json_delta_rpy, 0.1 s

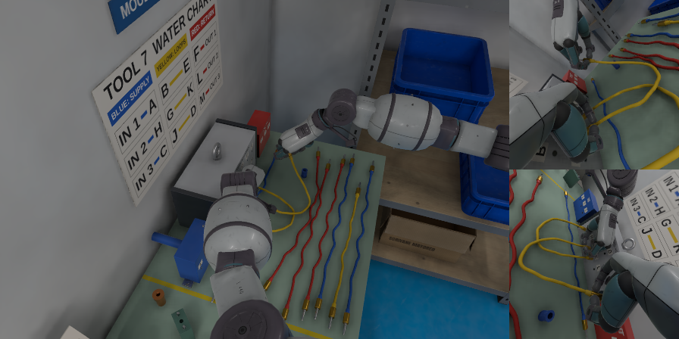R 780 -331 107, 40 -21 -89, 47 88 0, 1, tips 26 42 133, 29 70 136, 9 56 78. L 805 -151 43, 28 -2 -96, -33 94 -11, 0, tips 27 -43 134, 29 -66 136, 9 -55 80. Base. Camera 317 416 961, 43 -53 -73, -78 -62 0

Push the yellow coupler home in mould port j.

{"right": {"grip": 0.00}, "left": {"position": {"x": 1.9, "y": 0.7, "z": 0.1}}}
